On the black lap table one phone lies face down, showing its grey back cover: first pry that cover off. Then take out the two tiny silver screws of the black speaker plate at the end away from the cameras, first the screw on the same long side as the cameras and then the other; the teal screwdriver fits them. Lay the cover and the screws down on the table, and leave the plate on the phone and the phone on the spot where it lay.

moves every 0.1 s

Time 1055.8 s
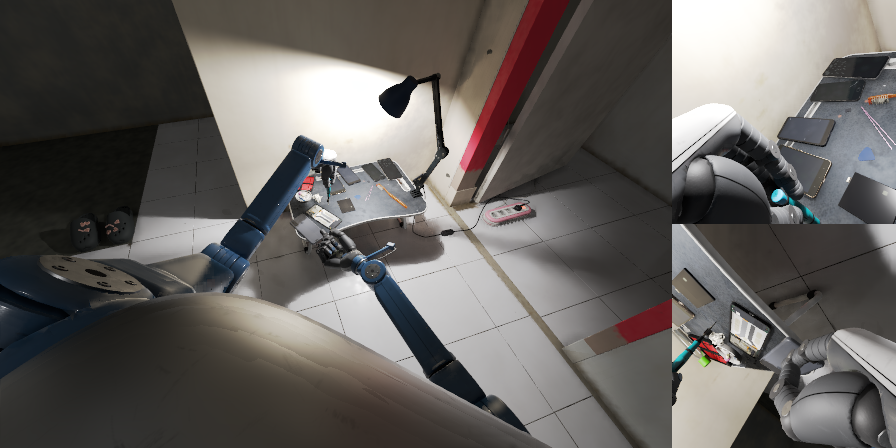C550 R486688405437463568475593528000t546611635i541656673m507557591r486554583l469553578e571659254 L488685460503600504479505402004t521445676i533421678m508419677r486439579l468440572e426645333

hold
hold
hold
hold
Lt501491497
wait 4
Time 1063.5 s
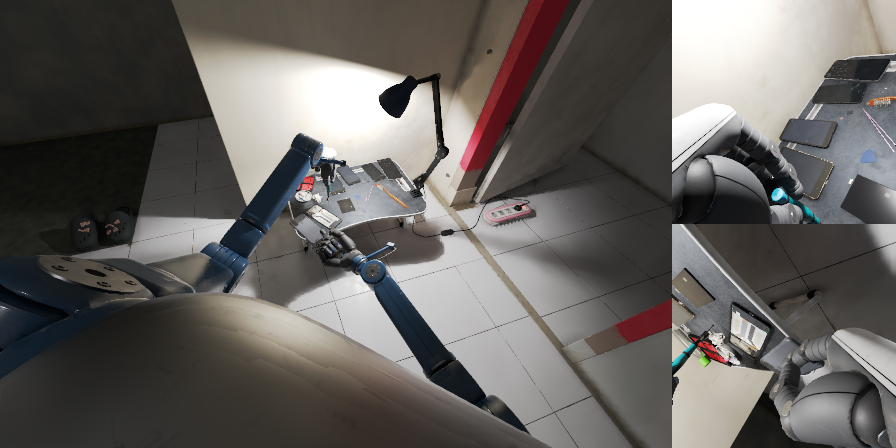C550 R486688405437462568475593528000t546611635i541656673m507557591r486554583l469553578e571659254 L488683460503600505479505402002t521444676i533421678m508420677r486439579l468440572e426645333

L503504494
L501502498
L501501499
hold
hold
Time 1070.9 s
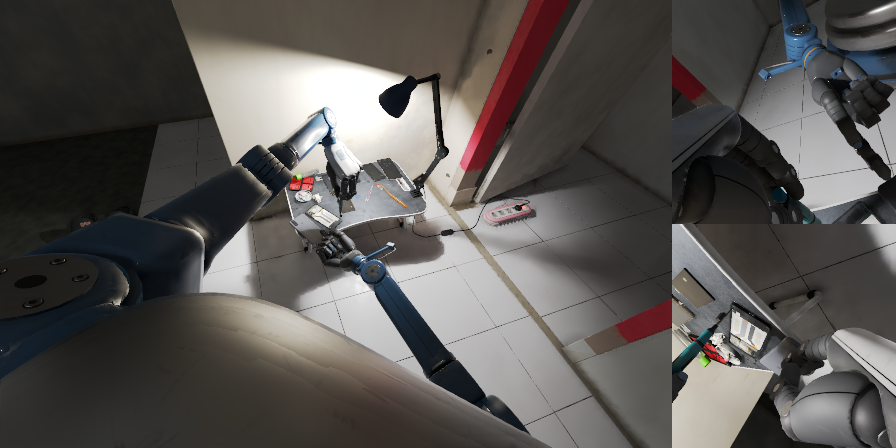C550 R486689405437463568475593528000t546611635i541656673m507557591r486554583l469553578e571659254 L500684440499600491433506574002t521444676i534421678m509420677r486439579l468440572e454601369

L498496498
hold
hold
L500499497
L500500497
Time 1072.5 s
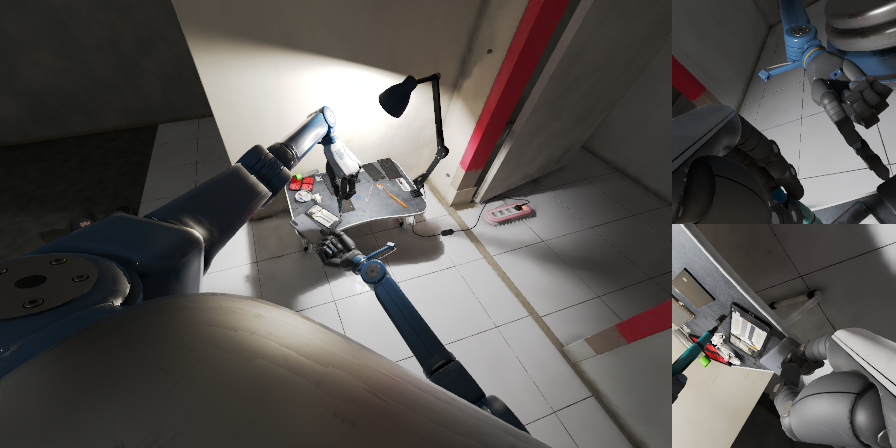C550 R487687406438463569475593528000t546611635i541656673m507557591r486554583l469553578e570657253 L501682440499600491435506575002t521444676i534421677m509420677r486439579l468440572e455600370

hold
hold
L499497498
hold
Lt503488496
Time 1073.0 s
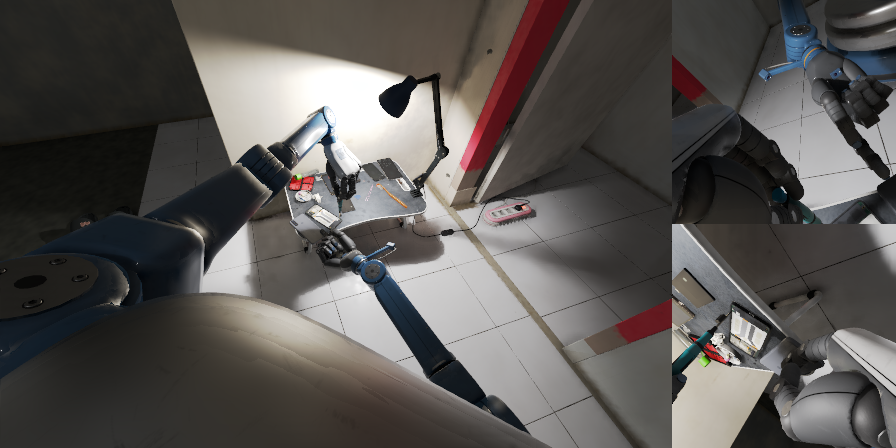C550 R487687406438463569475593528000t546611635i541656673m507557591r486554583l469553578e570657253 L501682440499600491435506575002t521444676i534421677m509420677r486439579l468440572e455600370

L500498498
L500499498
L500499498
hold
L500499498
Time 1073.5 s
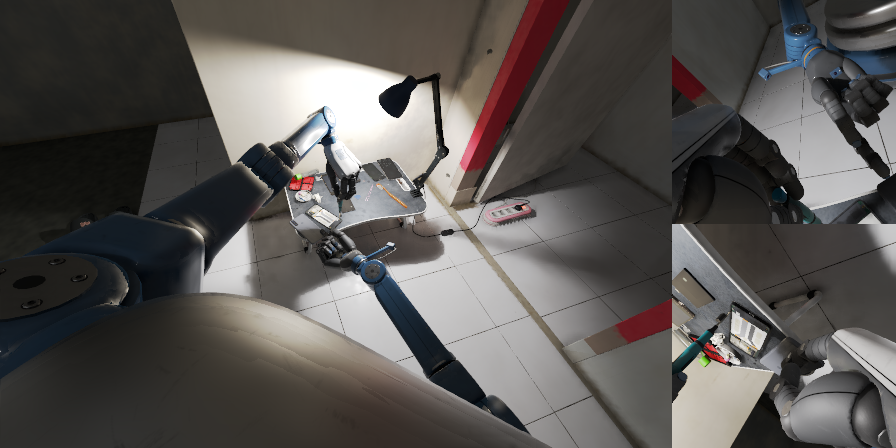C550 R487687406438463569475593528000t546611635i541656673m507557591r486554583l469553578e570657253 L501683441499600491435506575002t521444676i534421677m509420677r486439579l468440572e456599370

L500500497
L500500497
hold
hold
hold
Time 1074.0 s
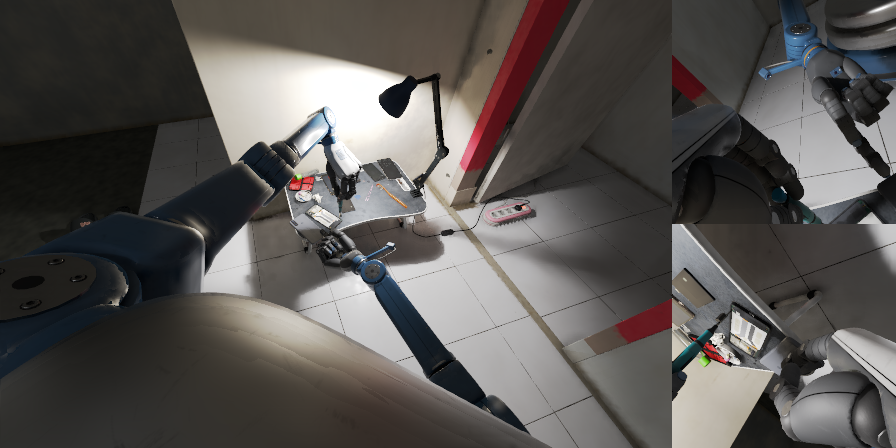C550 R486689405437463568475593528000t546611635i541656673m507557591r486554583l469553578e571659254 L500684441499600491434506574002t521444676i534421677m509420677r486439579l468440572e456600370

L499501497501494500500
L498501496501488500500
L496501497500481500500
L498501497500475499500
L497501497500472499500
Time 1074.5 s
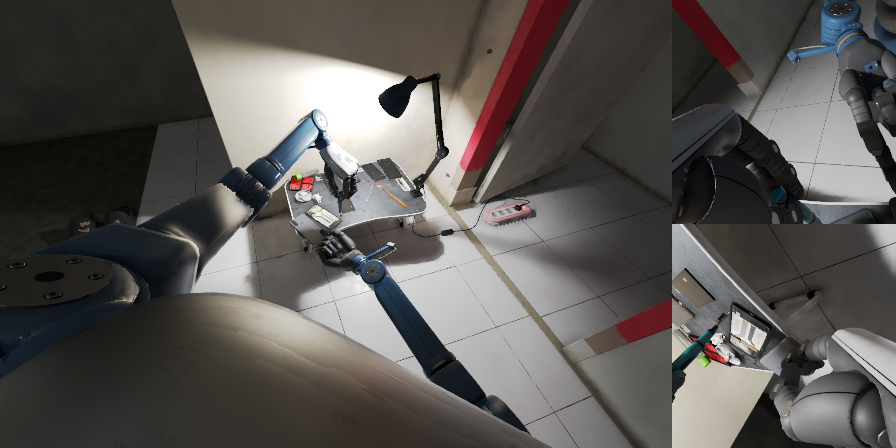C550 R486689405437463568475593528000t546611635i541656673m507557591r486554583l469553578e571659254 L499684440501600492414504550002t521444676i534421677m509420677r486439579l468440572e441612364

L497501497500472499500
L497501497500473499500
L498501497500473499500
L498501497501472498500
L498501496501472498500
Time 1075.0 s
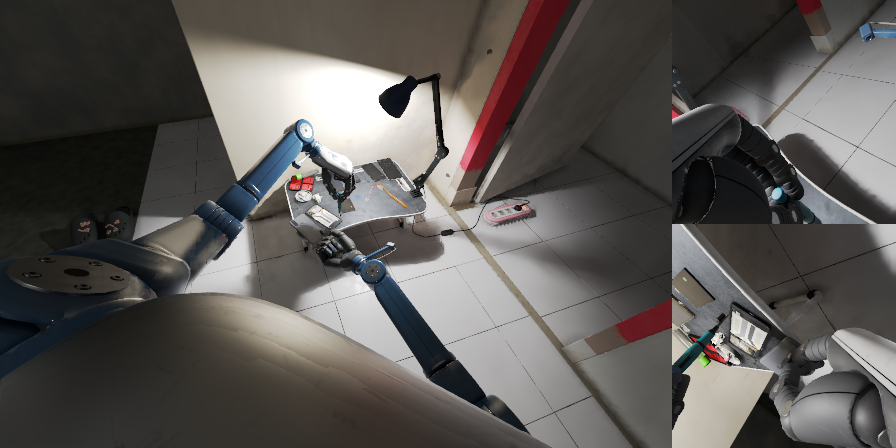C550 R486688405437463568475593528000t546611635i541656673m507557591r486554583l469553578e571659254 L499684440504600494400505507002t521444676i534421677m509420677r486439579l468440572e423627351

L498500496501473499500
L499500496500473499500
L499501497500473499500
L499500497501473500500
L499499496501473500500
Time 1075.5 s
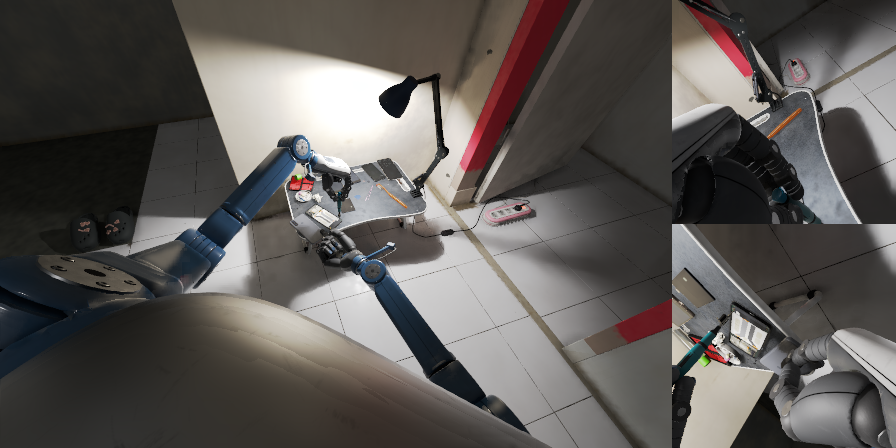C550 R486688405437462568475593528000t546611635i541656673m507557591r486554583l469553578e571659254 L498684439507600497412505453002t521444676i534421677m509420677r486439579l468440572e412637338

L500499496501473500500
L501500496501473500500
L501500496501473500500
L501500497501473500500
L501500497500473501500
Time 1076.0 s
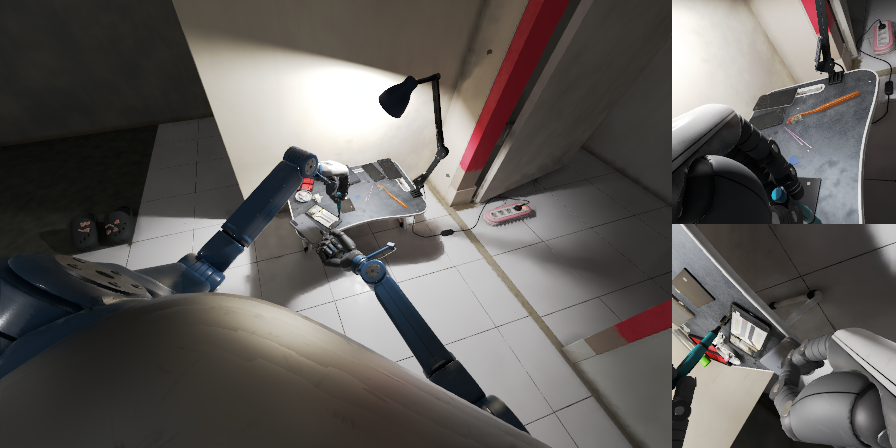C549 R492684408437463568475593528000t546611635i541656673m507557591r486554583l469553578e579654258 L504680441508600502447506415002t521444676i534421677m509420677r486439579l468440572e419642328

L501499497500473501500
L501499497501472501500
L502499497501472502500
L502499498500473502500
L502499498500473502500
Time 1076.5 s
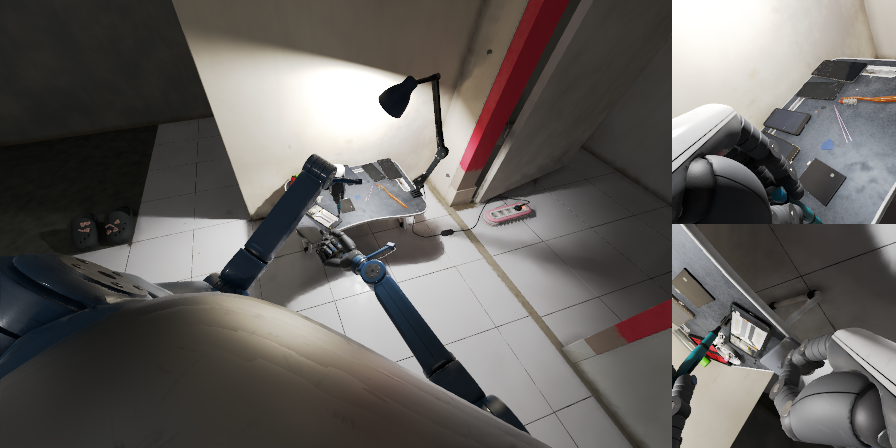C549 R492684408437462568475593528000t546611635i541656673m507557591r486554583l469553578e578654258 L504680441507600505496506400002t521444676i534421677m509420677r486439579l468440572e434651320

L502499498500473502500
L503499498500473502500
L503499499500473502500
L504499498500473502500e534498506
L504499498500473502500e522492516
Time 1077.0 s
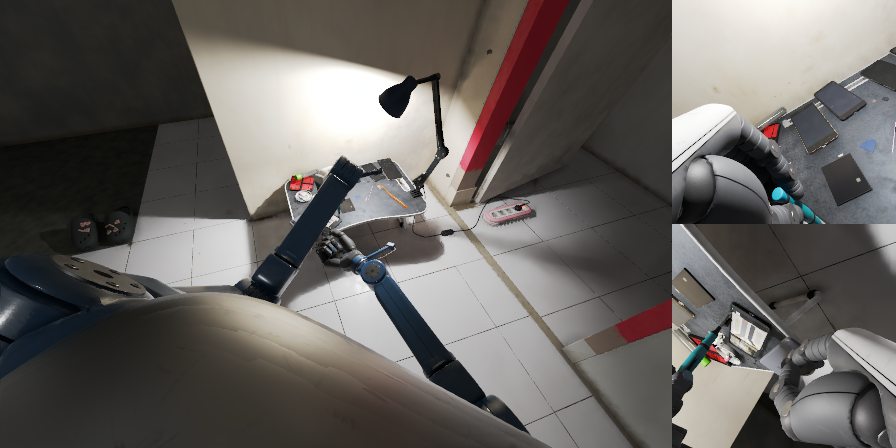C550 R488683406439462570475593528000t546611635i541656673m507557591r486554583l469553578e570653253 L502679438504600508542506409002t522444676i534421677m509420677r486439579l468440572e446652318

L503500499499472502500e515487523
L502499500499472502500e521486522
L503499500499473501500
L504499499499473501500
L503499499499473501500
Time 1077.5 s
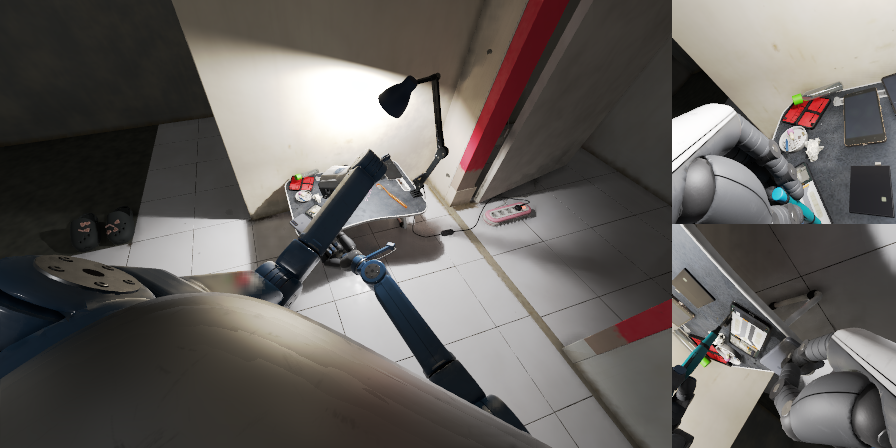C550 R488683406439462570475593528000t546611635i541656673m507557591r486554583l469553578e570653253 L502679438499600508581505442002t522444676i534421677m509420677r486439579l468440572e460647326

L503499500499473501500
L503499500499472501500
L504499500500473501500
L503499500500479502500
L502500499499485501500
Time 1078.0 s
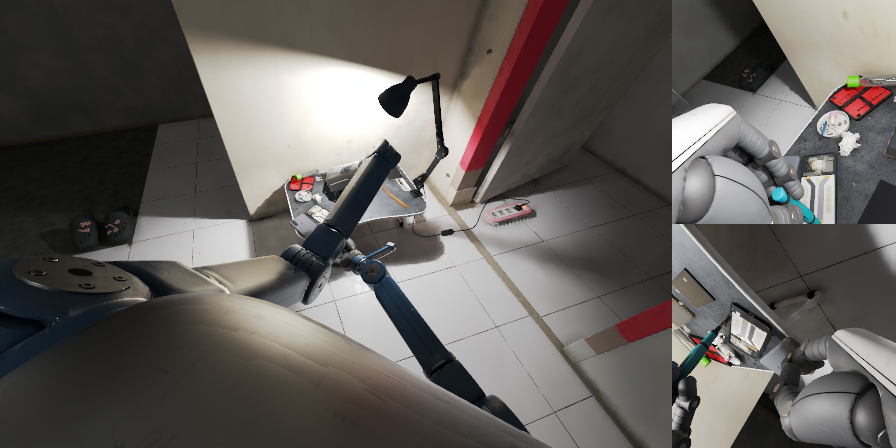C550 R488683406439462570475593528000t546611635i541656673m507557591r486554583l469553578e570653253 L503678438495600507598506482002t522444676i534421677m509420677r486439579l468440572e478638332

L501500499499492501500
L500500499500497501500
hold
L500499499500500500500
hold
L500497500
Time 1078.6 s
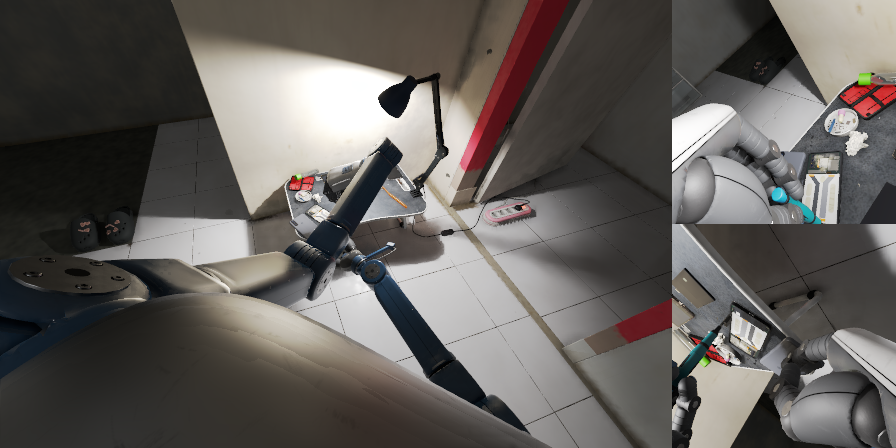C550 R488683406439463570475593528000t546611635i541656673m507557591r486554583l469553578e570653253 L503678438494600506599507488002t522444676i534421677m509420677r486439579l468440572e480636333

L500495500
L500492500
L500491499500502500500
L499493499500511500500
L498497499500522500500
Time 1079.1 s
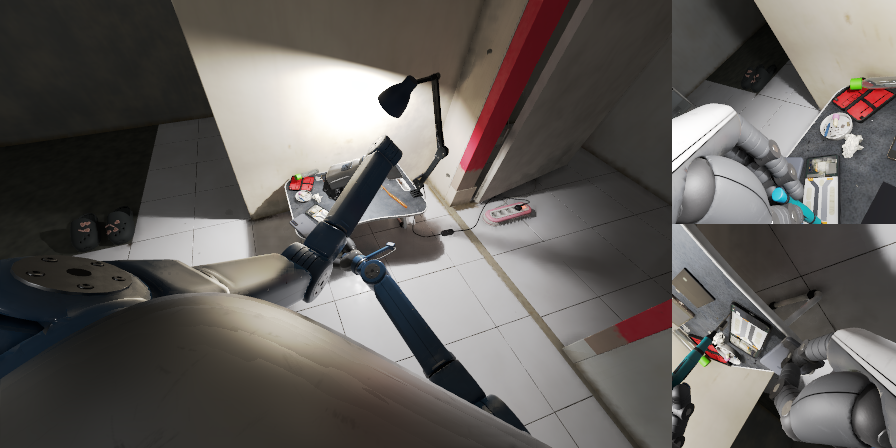C550 R488683406439462569475593528000t546611635i541656673m507557591r486554583l469553578e570653253 L503676438495600506597507476002t522444676i534421677m509420677r486439579l468440572e479637332

L496499499500536500500m499504499
L496499498501546500500
L495499498501551499500
L496499498501552499500e427517483
L496498499501552498500e424508490
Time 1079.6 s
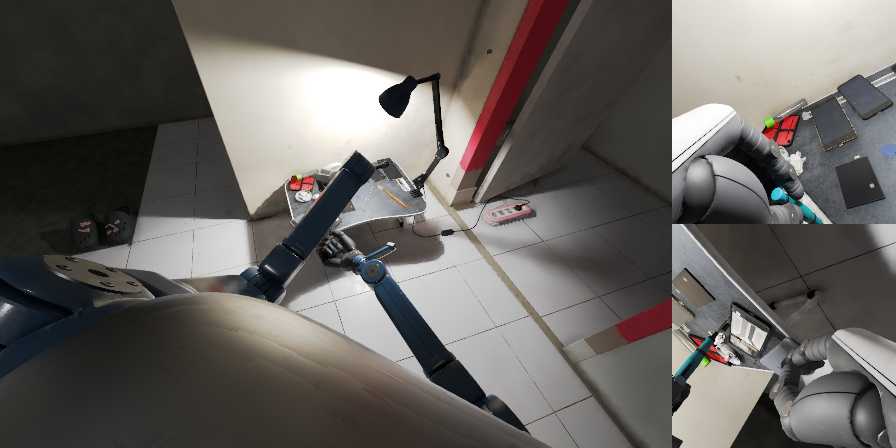C550 R488683406439463570475593528000t546611635i541656673m507557591r486554583l469553578e570653253 L501676438499600507544506410002t521444676i534421677m508420677r486439579l468440572e449649323

L497498500501552498500e426499496
L497497500501549497500
L497497500500547497500
L498497501500544497500
L498497502500541496500
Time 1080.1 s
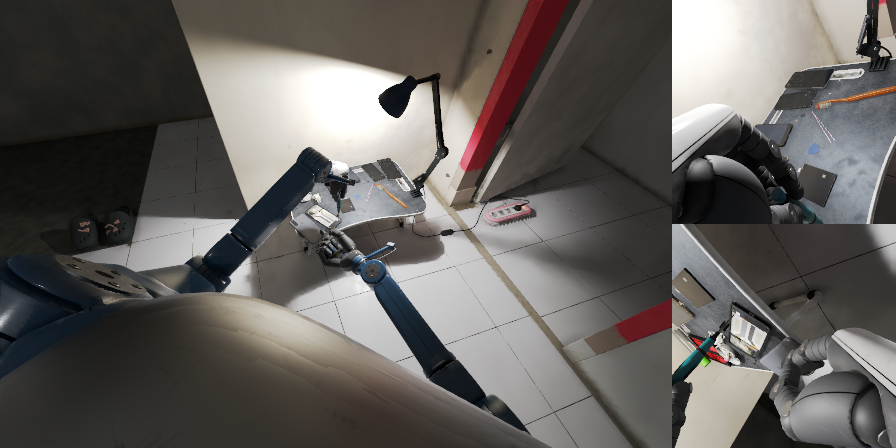C550 R488683406439463570475593528000t546611635i541656673m507557591r486554583l469553578e570653253 L501677438503600503459504409002t521444676i534421677m508420677r486439579l468440572e416643328

L498497502500539496500
L498496503500537497500
L499497503499536497500
L500497503499536497500
L501497503499536497500e506473531
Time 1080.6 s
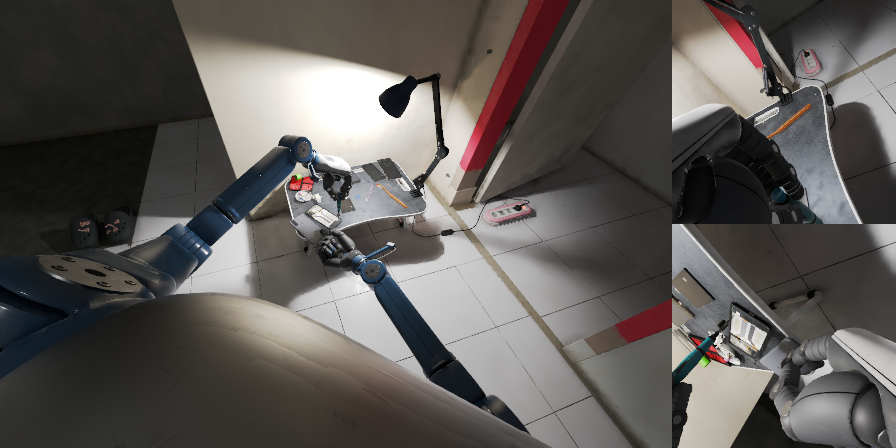C550 R487687406438463569475593528000t546611635i541656673m507557591r486554583l469553578e570657253 L500681439505600498410504457002t521444676i534421677m508420677r486439579l468440572e405633340

L501497503499536498500e511469535
L500497504499537499500i498508497m501505498
L501497503499539499500
L503497502499540499500
L503496502499539500500
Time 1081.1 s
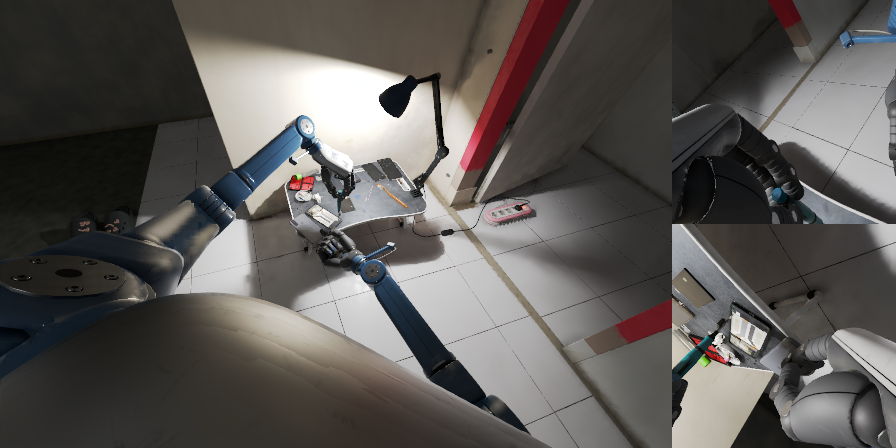C550 R487687406438462569475593528000t546611635i541656673m507557591r486554583l469553578e570657253 L500681440504600494404505527002t522444676i534421677m509420677r486439579l468440572e419619357

L504496502499538501500
L505497501499536501500
L504498500499532501500e565456526
L503498499500525502500
L501498499500514502500
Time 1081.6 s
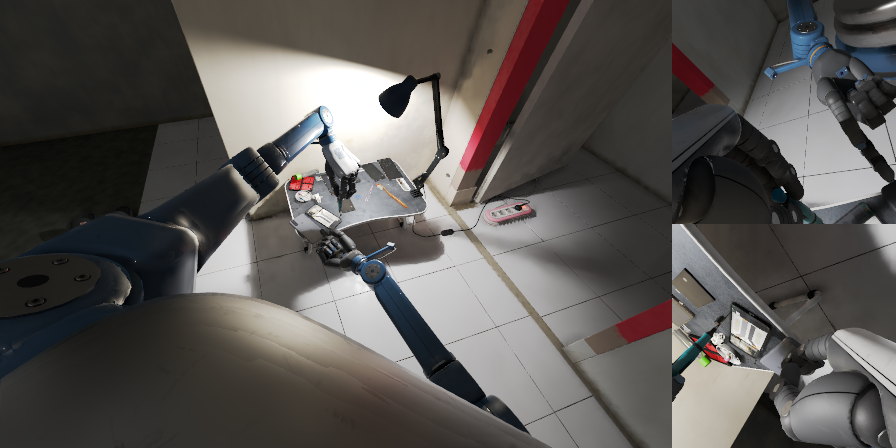C550 R487687405438462569475593528000t546611635i541656673m507557591r486554583l469553578e570657253 L501681440501600492433506574002t522444676i534421677m509420677r486439579l468440572e447601370

L501500498
hold
L500498498
hold
L500498497500500501500
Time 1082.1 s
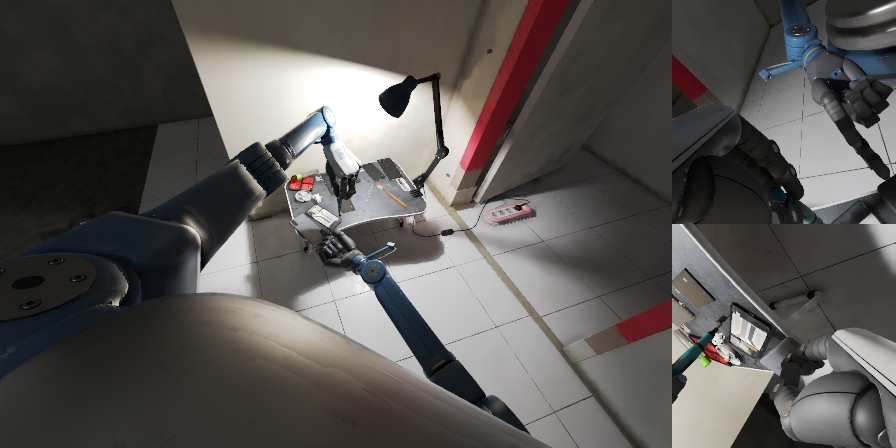C550 R487687406438463569475593528000t546611635i541656673m507557591r486554583l469553578e570657253 L501682441499600492434506575002t522444676i534421677m509420677r486439579l468440572e452598371

hold
L501498498
L501498498
L502498498
hold
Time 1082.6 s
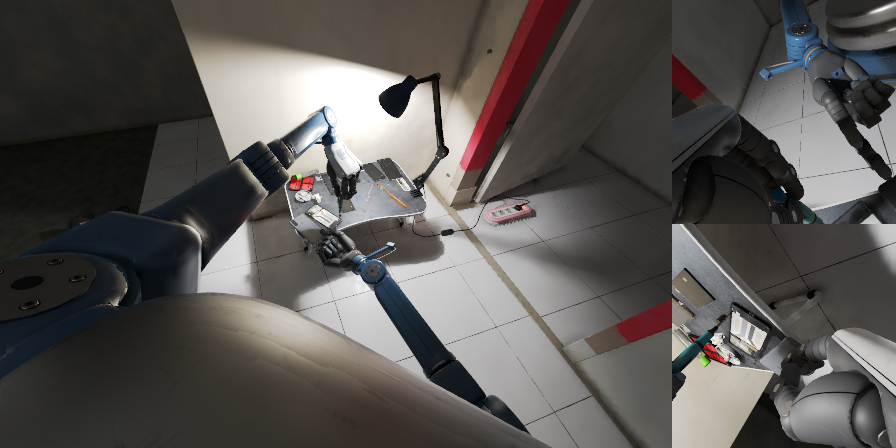C550 R487687406438463569475593528000t546611635i541656673m507557591r486554583l469553578e570657253 L502682440499600492434506575002t522444676i534421677m509420677r486439579l468440572e453598371

hold
hold
hold
L501498498
hold
hold
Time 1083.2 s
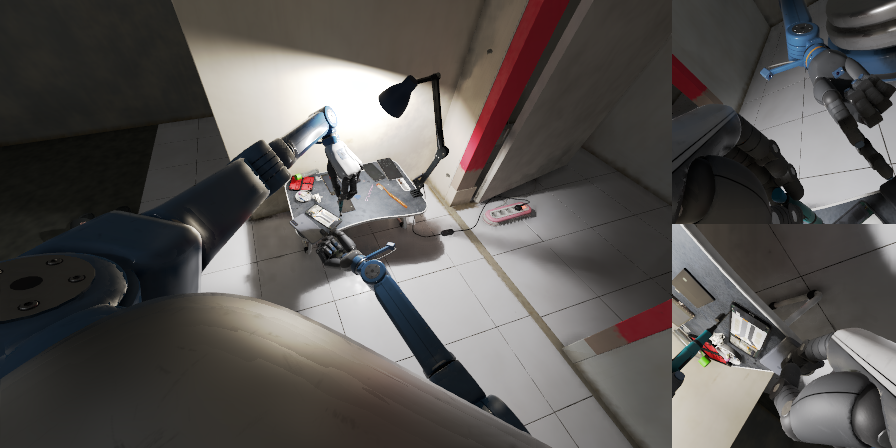C550 R487687406438463569475593528000t546611635i541656673m507557591r486554583l469553578e570657253 L502682441499600492434506575002t522444676i534421677m509420677r486439579l468440572e454597371

hold
L499499497
hold
L500500498
L500500498
L500500497
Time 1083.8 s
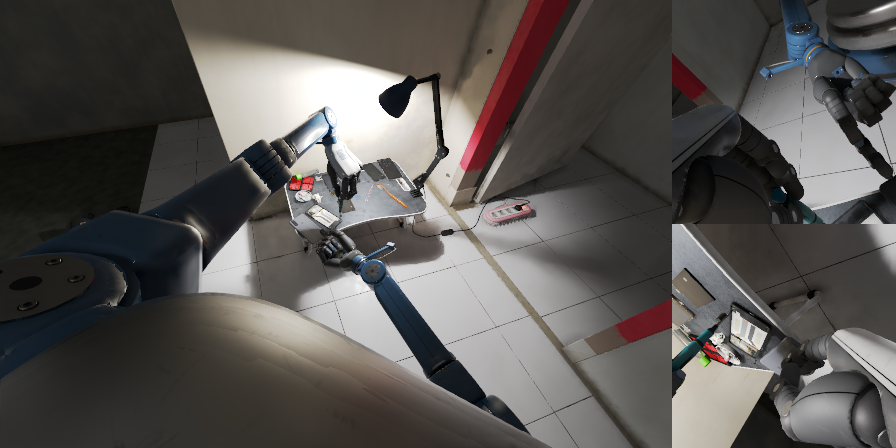C550 R487687406438462569475593528000t546611635i541656673m507557591r486554583l469553578e570657253 L502683441499600491434506575002t522444676i534421677m509420677r486439579l468440572e455597371

hold
hold
L499501498500494500500
L499501498500488500500
L497501498501480500500
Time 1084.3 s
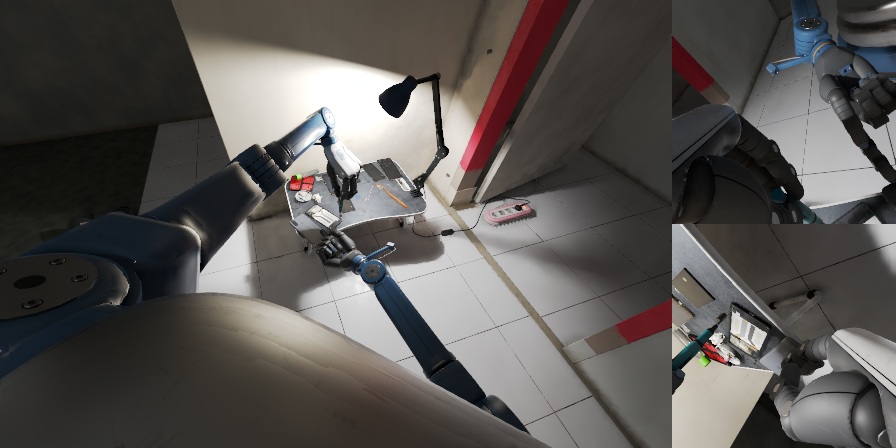C550 R487687406438463569475593528000t546611635i541656673m507557591r486554583l469553578e570657253 L502683441499600491428505569002t521444676i534421677m509420677r486439579l468440572e449601370

L498501498501475499500
L496501499500472499500
L497501498500472498500
L497501498501472498500
L497501498501471498500e458521477
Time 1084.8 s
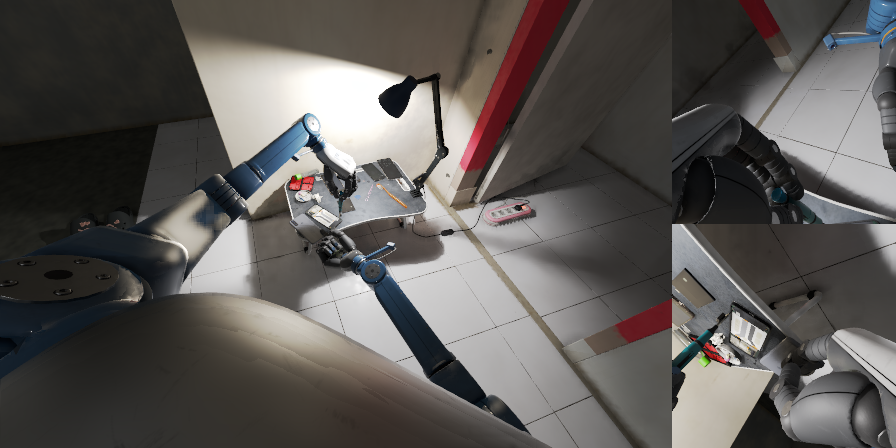C550 R487687406438463569475593528000t546611635i541656673m507557591r486554583l469553578e570657253 L501683441502600493404504527002t521444676i534421677m509420677r486439579l468440572e425615361

L497501497500471499500
L497501496500473499500
L498501497501478498500
L498500497501484498500
L500500497501491499500
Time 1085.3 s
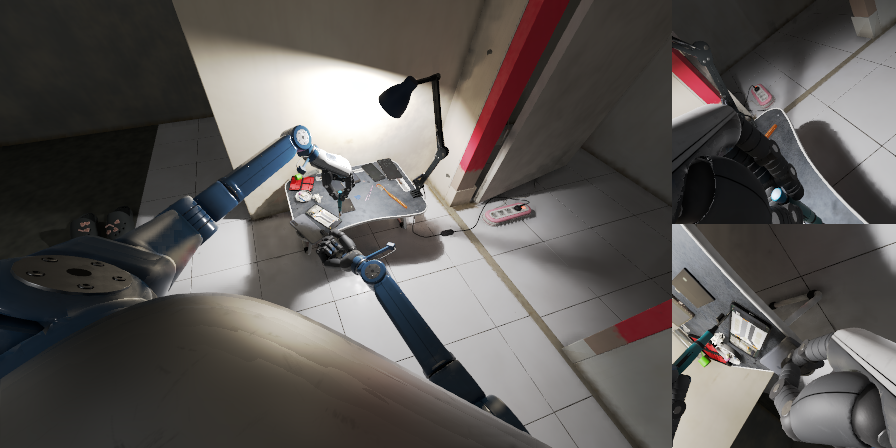C550 R486689405437463568475593528000t546611635i541656673m507557591r486554583l469553578e571659254 L499684440506600495402505482002t521444676i534421677m509420677r486439579l468440572e408623350

hold
hold
hold
L500499499
L500497499
hold
